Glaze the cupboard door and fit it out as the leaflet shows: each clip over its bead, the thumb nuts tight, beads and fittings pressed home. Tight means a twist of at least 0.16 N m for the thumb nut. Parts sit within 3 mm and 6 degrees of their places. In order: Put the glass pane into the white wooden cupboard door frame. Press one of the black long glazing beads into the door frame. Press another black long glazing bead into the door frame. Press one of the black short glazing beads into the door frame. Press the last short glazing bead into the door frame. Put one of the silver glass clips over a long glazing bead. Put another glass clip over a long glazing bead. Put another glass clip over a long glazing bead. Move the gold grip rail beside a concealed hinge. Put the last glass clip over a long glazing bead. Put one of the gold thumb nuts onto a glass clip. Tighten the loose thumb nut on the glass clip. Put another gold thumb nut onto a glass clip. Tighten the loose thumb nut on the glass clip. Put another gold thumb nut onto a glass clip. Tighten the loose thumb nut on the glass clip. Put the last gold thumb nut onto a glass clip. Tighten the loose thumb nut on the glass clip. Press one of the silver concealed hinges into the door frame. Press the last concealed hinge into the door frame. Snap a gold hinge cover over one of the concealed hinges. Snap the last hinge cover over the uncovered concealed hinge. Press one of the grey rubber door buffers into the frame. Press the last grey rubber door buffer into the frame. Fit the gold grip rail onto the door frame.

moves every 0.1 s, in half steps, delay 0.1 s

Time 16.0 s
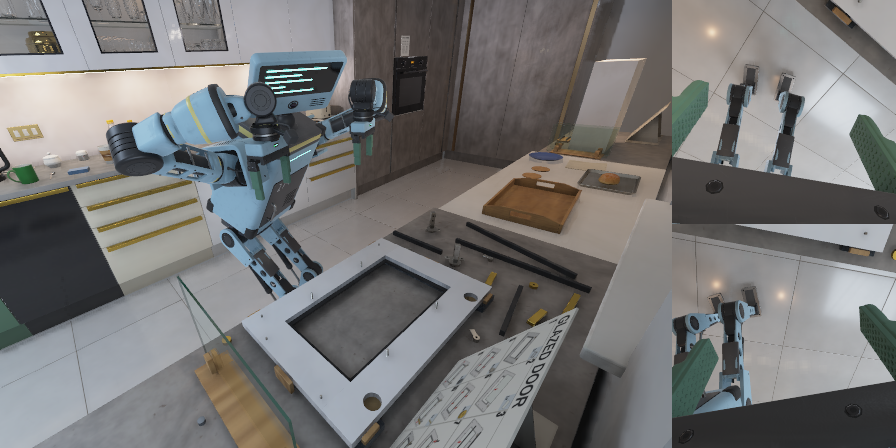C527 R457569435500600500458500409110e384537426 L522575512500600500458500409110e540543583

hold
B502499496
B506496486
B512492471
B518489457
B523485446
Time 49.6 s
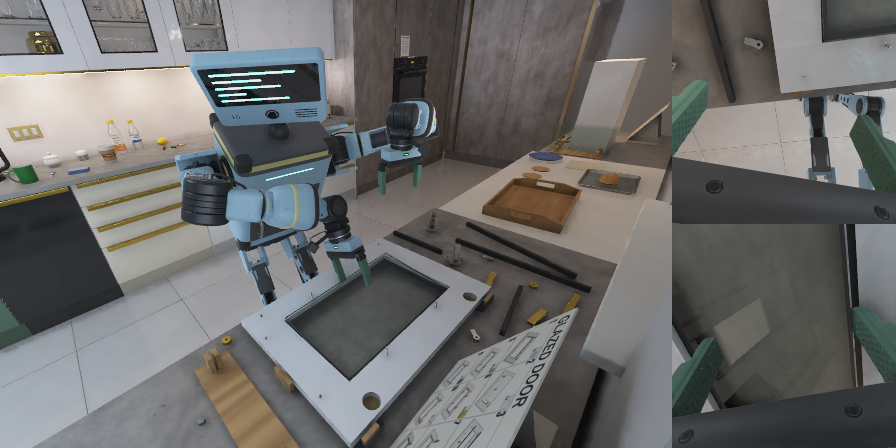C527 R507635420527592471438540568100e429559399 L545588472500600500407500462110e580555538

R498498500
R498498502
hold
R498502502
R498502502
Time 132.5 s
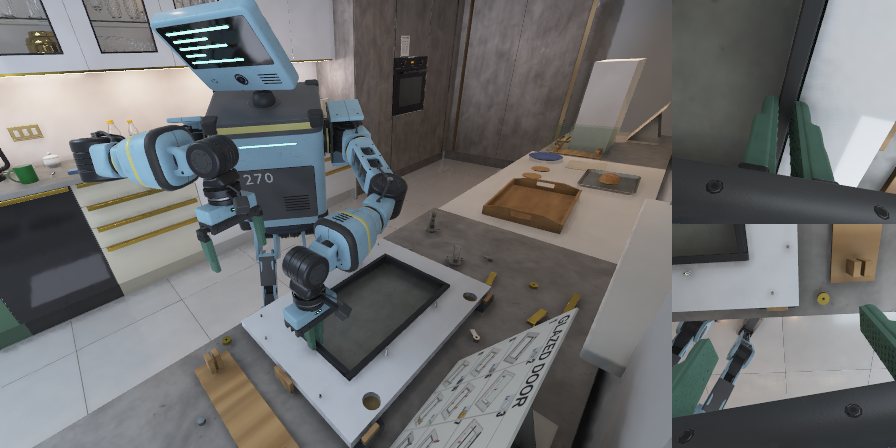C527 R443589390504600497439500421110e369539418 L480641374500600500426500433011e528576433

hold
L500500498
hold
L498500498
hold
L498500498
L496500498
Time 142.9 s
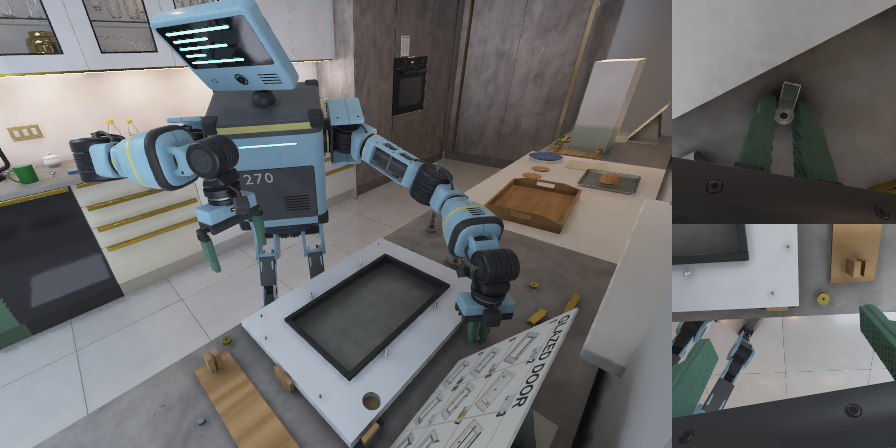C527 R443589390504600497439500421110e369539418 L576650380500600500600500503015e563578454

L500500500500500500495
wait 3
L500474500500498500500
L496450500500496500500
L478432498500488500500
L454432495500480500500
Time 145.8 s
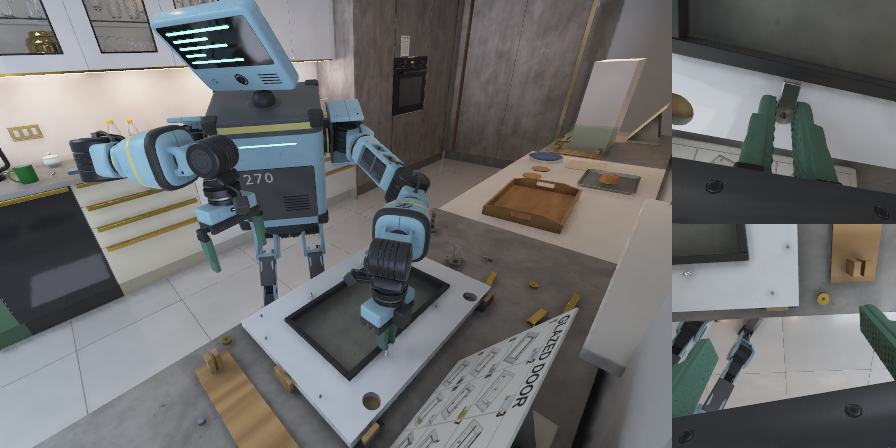C527 R443589390504600497439500421110e369539418 L519632364500600500574500567014e543575438

L500510504
L500510502
L500510500
L500508500
L500506502
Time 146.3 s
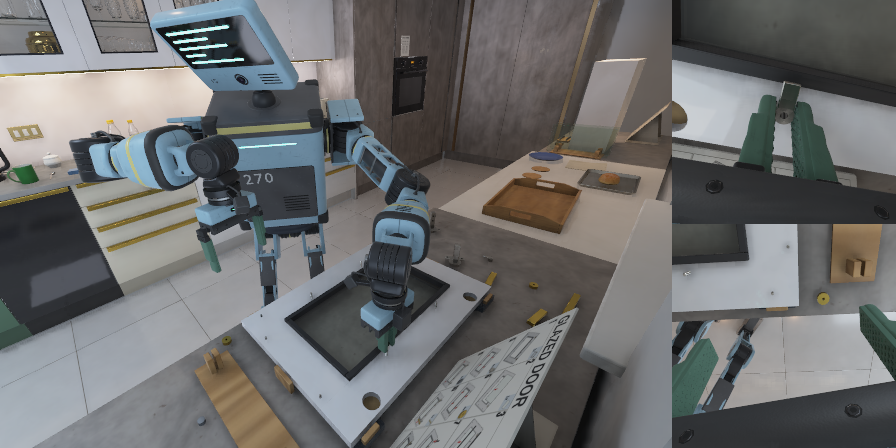C527 R443589390504600497439500421110e369539418 L520635365500600500574500567014e543576438

L500506502
L500508500
L500508500
L500500500
hold
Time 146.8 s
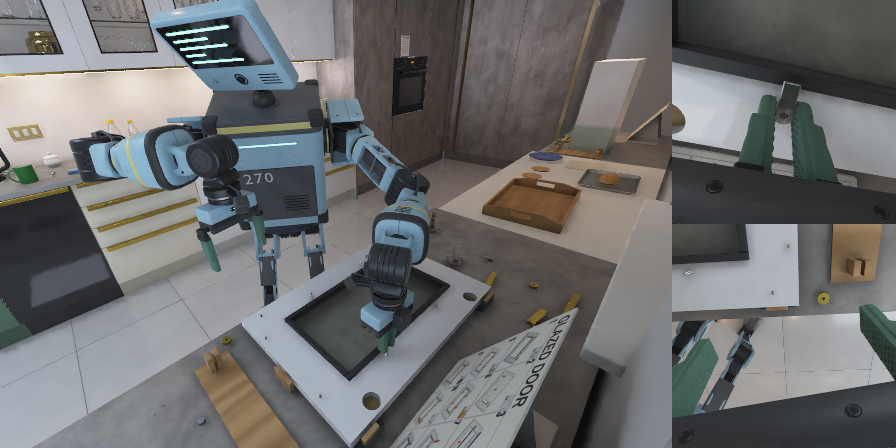C527 R443589390504600497439500421110e369539418 L520635365500600499574500567014e543576439

hold
hold
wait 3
L502500498
L502500496
hold
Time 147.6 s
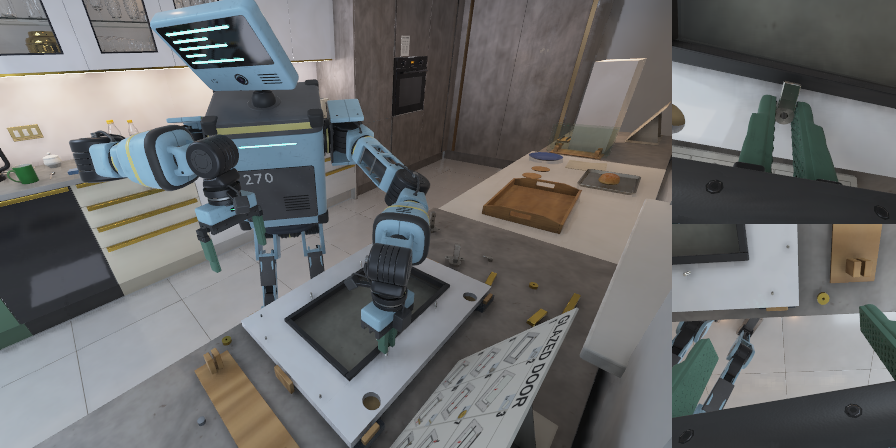C527 R443589390504600497439500421110e369539418 L520635365500600500574500567014e543576439

L500502500
hold
L502504502
L502506502
L500508500
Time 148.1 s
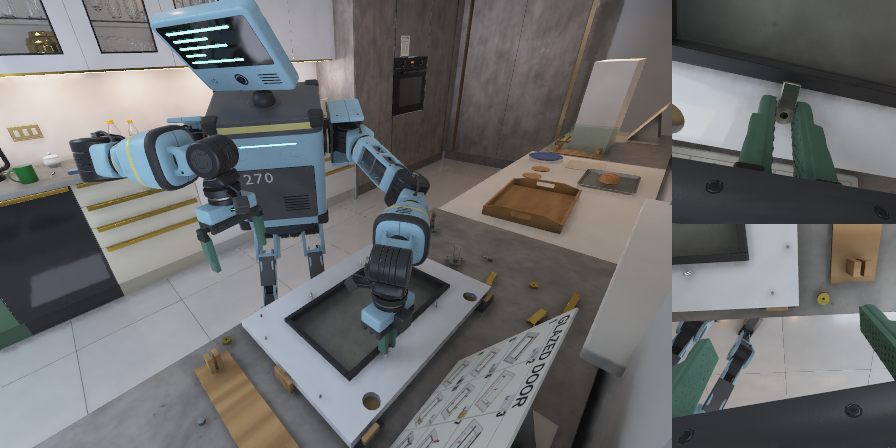C527 R443589390504600497439500421110e369539418 L520636365500600500574500567014e543576438

L500510500
L500510500
L500510498
L500510498
L500510500
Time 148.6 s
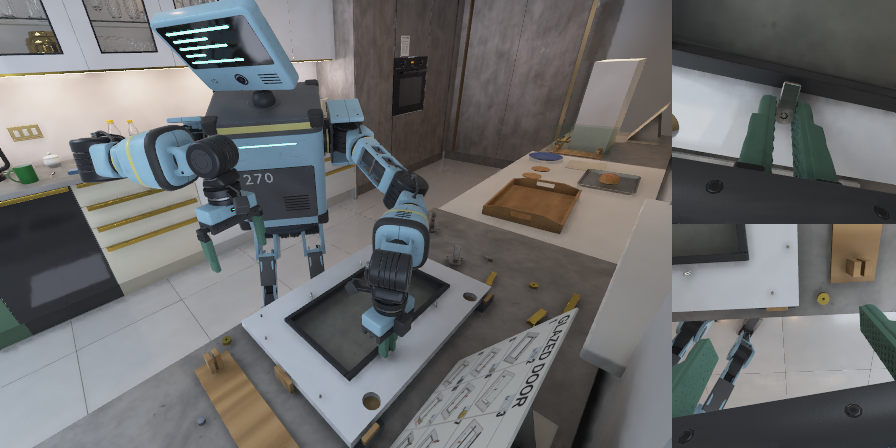C527 R443589390504600497439500421110e369539418 L520639365500600500574500567014e542577438

L500510500
L500508500
L500508500
L500506500
L500506500
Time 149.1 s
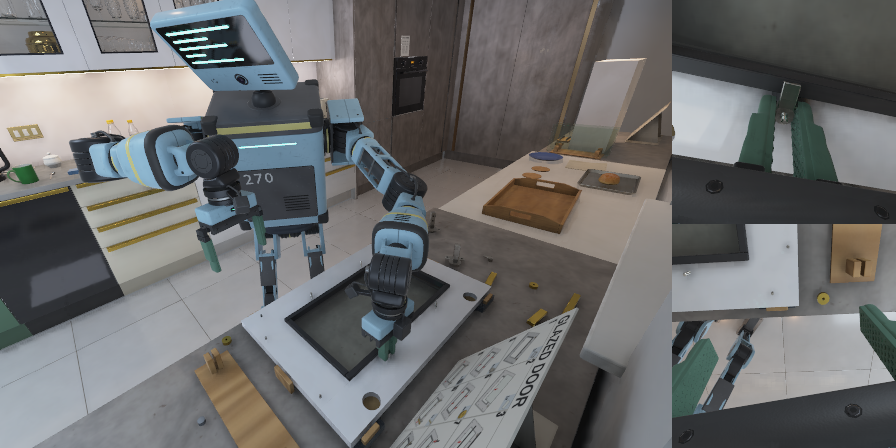C527 R443589390504600497439500421110e369539418 L520641365500600500574500567014e542578438

hold
L500500500
hold
hold
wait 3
L500500500500500500514
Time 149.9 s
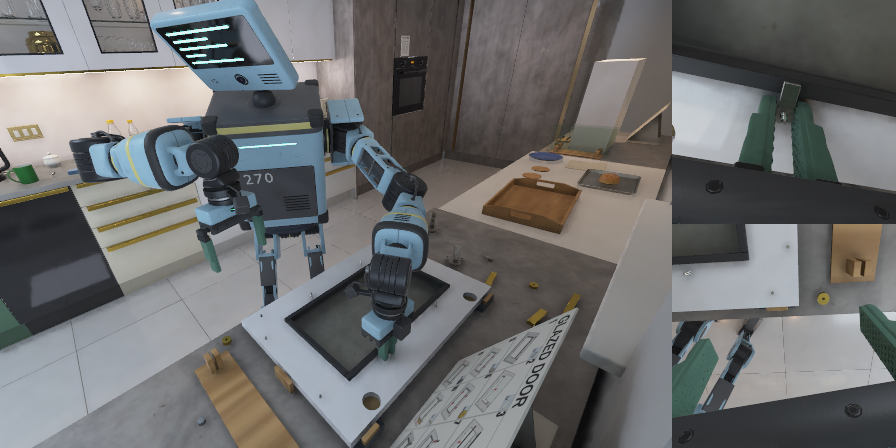C527 R443589390504600497439500421110e369539418 L520641365500600500574500567014e542578438

L500500500500500500512
hold
hold
hold
hold
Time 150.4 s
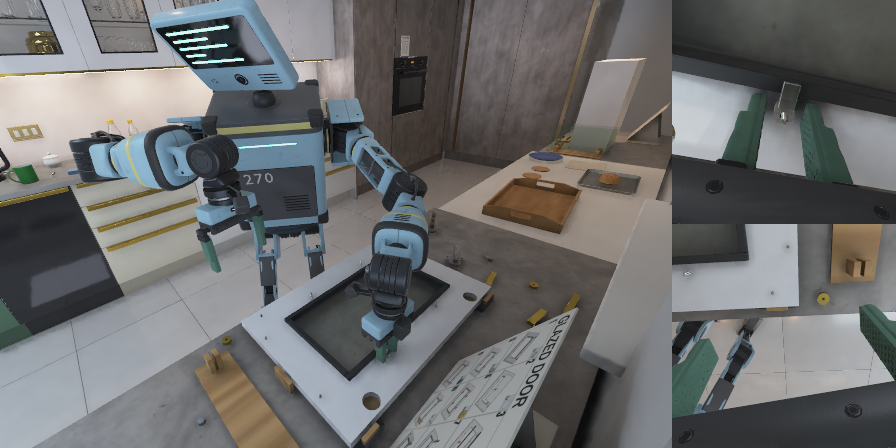C527 R443589390504600497439500421110e369539418 L520641365500600500574500567028e542578438

hold
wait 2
L500478502502498500500
L502454506
L521442519
L545446539
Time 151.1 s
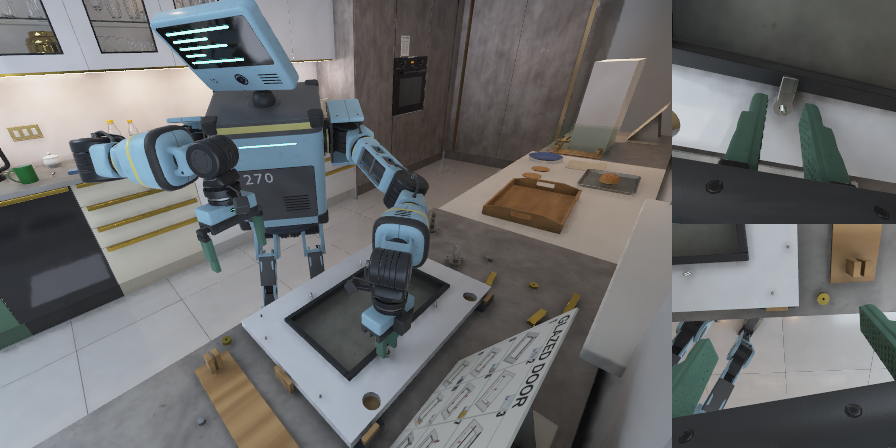C527 R443589390504600497439500421110e369539418 L520636365500600500574500567026e543576438

L562462554
L567480561
L569496565
L569500565
L569502567
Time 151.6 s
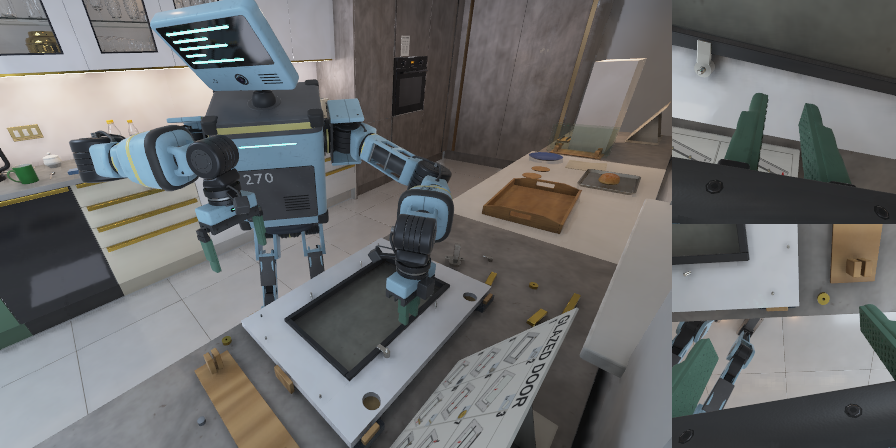C527 R443589390504600497439500421110e369539418 L535627379500600500574500568026e563574451

L571500567
L573500567
L573496565
L573496565500502500500
L571498567
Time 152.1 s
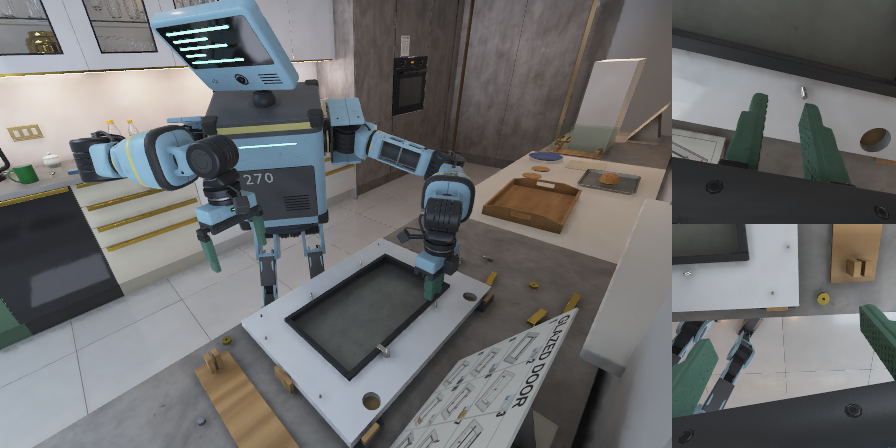C527 R443589390504600497439500421110e369539418 L555627397500600500574500567026e578572470

L571500567
L569500567
L569498567
L569498567
L571500567
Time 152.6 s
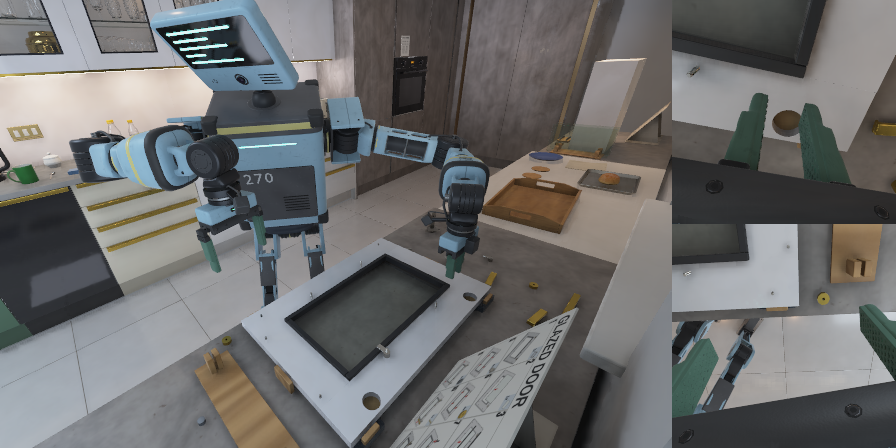C527 R443589390504600497439500421110e369539418 L573627415500600500574500567026e588565491

L571500565
L573500563
L573500563
L573500565
L573502565
